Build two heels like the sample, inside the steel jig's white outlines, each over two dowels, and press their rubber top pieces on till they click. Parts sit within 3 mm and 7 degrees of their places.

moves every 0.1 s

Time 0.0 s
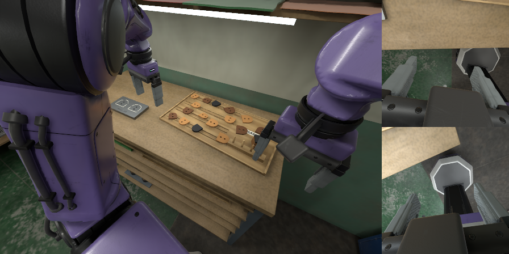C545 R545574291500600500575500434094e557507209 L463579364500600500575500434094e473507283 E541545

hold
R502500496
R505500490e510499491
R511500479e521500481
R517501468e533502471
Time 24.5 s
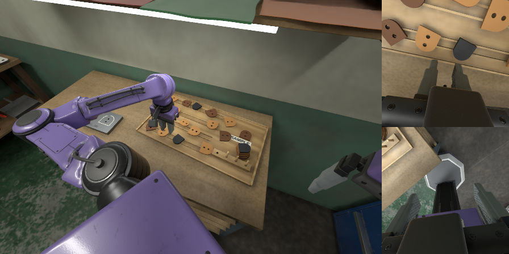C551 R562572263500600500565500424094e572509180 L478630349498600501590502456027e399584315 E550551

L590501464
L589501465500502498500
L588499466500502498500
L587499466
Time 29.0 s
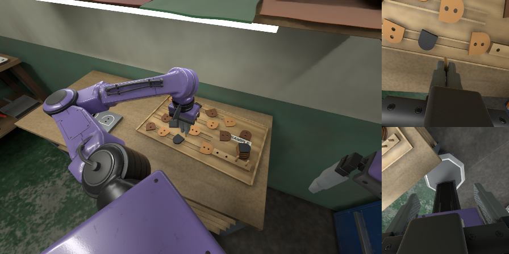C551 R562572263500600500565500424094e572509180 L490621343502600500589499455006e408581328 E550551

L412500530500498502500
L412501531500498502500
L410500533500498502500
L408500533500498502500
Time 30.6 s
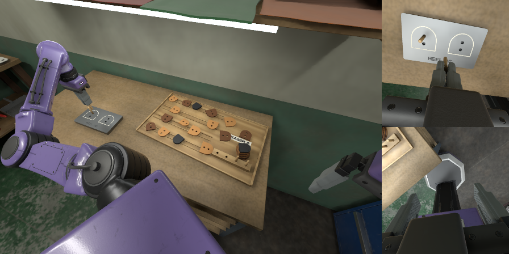C551 R562572263500600500565500424094e572509180 L380621382501600500593499462006e395590303 E550551

L459520515e509504523
L475528509e508512513
L489532504
L496531501500500501500
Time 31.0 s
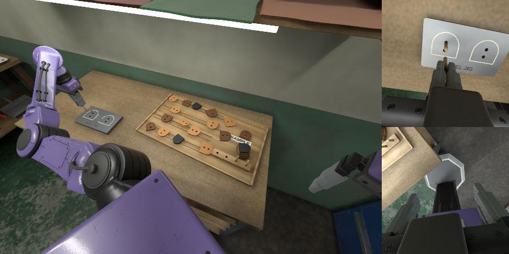C551 R562572263500600500565500424094e572509180 L370628386500600500593500463006e398592309 E550551

L499524500
L500516500
L500509500
hold
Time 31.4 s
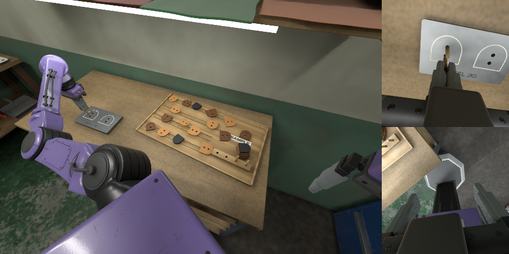C551 R562572263500600500565500424094e572509180 L369635386500600500593500463006e398594308 E550551

hold
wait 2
L501501500
L501503500
L501505500
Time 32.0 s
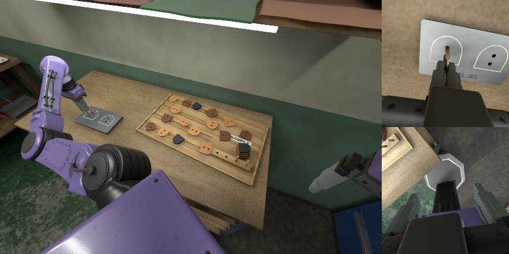C551 R562572263500600500565500424094e572509180 L369636386500600500593500463006e398595308 E550551

L501505500
L500505500
L500505500
L500505500
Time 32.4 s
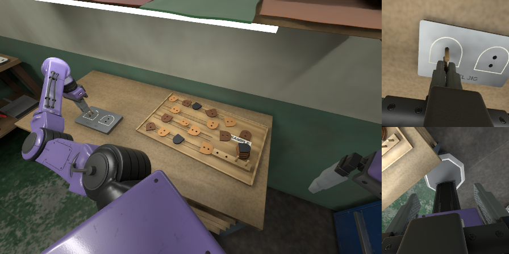C551 R562572263500600500565500424094e572509180 L369637386500600500593500463006e398595308 E550551

L500505500
hold
hold
hold
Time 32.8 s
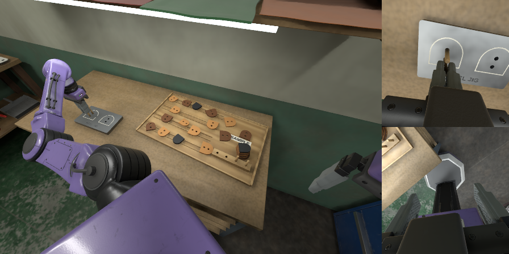C551 R562572263500600500565500424094e572509180 L369639386500600500593500463006e399595308 E550551

hold
L501502500
L501504500
L500505501
L500505501500500500515
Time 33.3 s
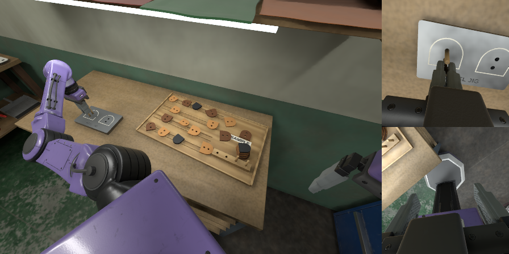C551 R562572263500600500565500424094e572509180 L370640386500600500593500463006e399596308 E550551

hold
hold
hold
hold
hold
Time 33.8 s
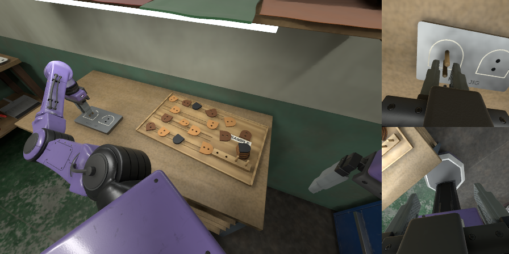C551 R562572263500600500565500424094e572509180 L369640386500600500593500463021e399596308 E550551

L500491500e501500500
L501483499e499497501
L506474498e498495498
L513472494500500500506
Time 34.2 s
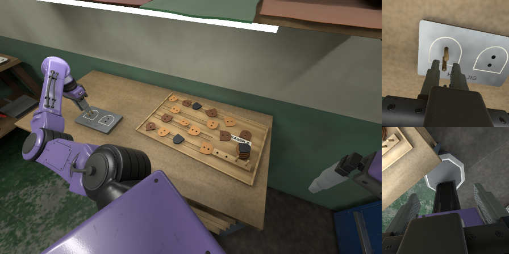C551 R562572263500600500565500424094e572509180 L370635386500600500593501463021e399595308 E550551

L530477488
L549484480
L568491474e489501462
L580496469499501499500e490499462
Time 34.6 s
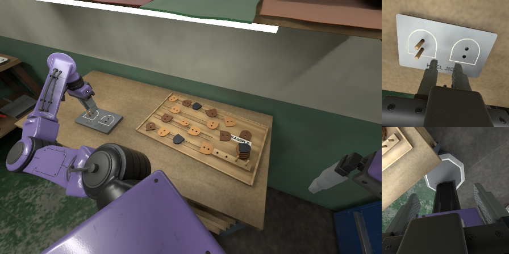C551 R562572263500600500565500424094e572509180 L386630380499600501593502463027e396594300 E550551

L586499468e492497468
L588501468e493492474
L588502469499501499500e495490484
L587502469499502499500e496488492
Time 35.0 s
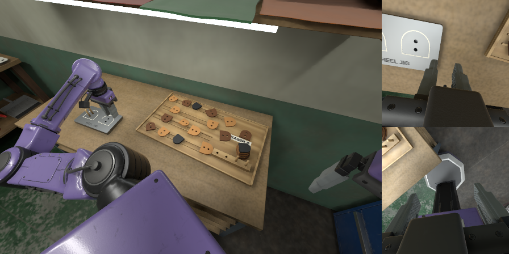C551 R562572263500600500565500424094e572509180 L413630370498600501593502462027e393593291 E550551

L586501469e497488499
L585501468499502498500e498487506
L585500467e499487513
L584500465499502498500e501486521
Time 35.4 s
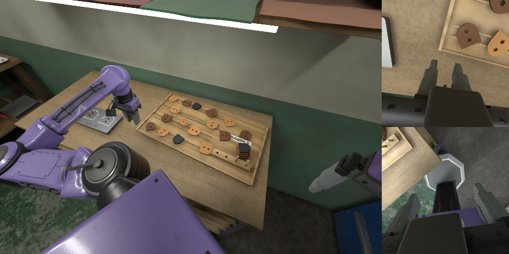C551 R562572263500600500565500424094e572509180 L440630360499600501592501460027e392589292 E550551

L585500466499502499500e505483535
L586499467499502499500e509483546
L586499467499502499500e516484557
L586499467499502499500
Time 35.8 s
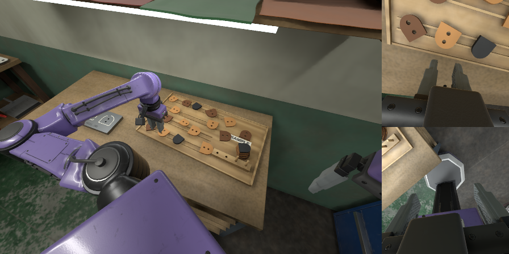C551 R562572263500600500565500424094e572509180 L467629350499600501591501458027e395584305 E550551

L586501467499502499500
L588501467500502499500
L589501467500502499500
L589500467500502499500
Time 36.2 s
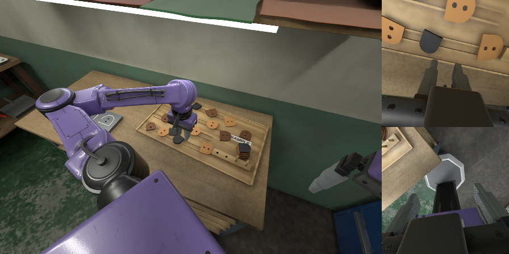C551 R562572263500600500565500424094e572509180 L495630340499600501590501457027e409578329 E550551

L589500468500502499500
L588500468500503499500
L587500467
L585499466499502498500e598487529
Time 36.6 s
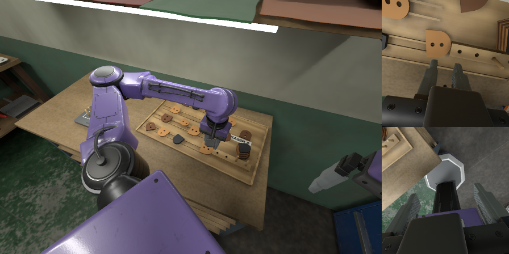C551 R562572263500600500565500424094e572509180 L522630330498600501589502454027e438572349 E550551

L575500468e587492517
L562500473499502498500
L544501481
L529501488
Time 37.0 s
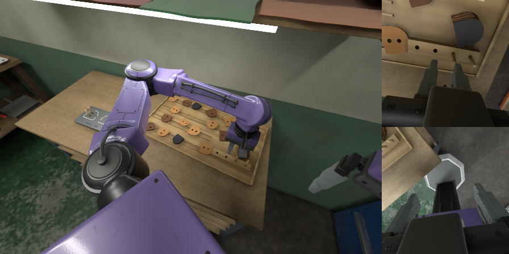C551 R562572263500600500565500424094e572509180 L541630322499600500588501453027e462570354 E550551

L515501494500500499500
L507500497
hold
hold
hold
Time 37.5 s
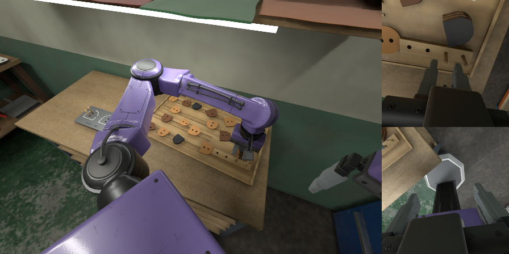C551 R562572263500600500565500424094e572509180 L544630321500600500588500453027e467569354 E550551

L500505500
L500510500
L500519500
L501524501
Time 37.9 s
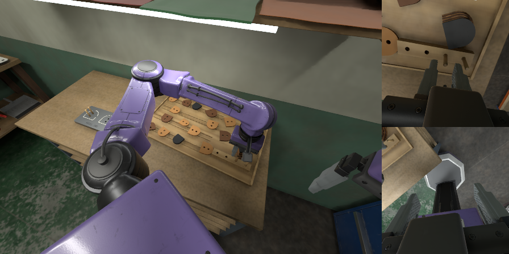C551 R562572263500600500565500424094e572509180 L544633321500600500588500453027e467570354 E550551

L502522500
L501517500
L501509500e502508500
hold
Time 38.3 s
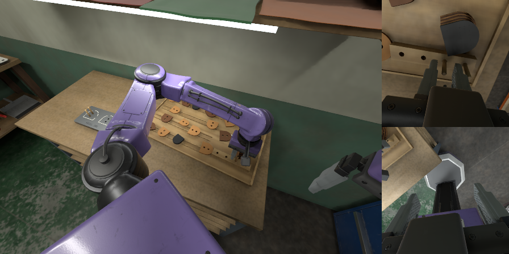C551 R562572263500600500565500424094e572509180 L545639321500600500588500453027e468573354 E550551

hold
L500500500500500500472
L500500500
hold
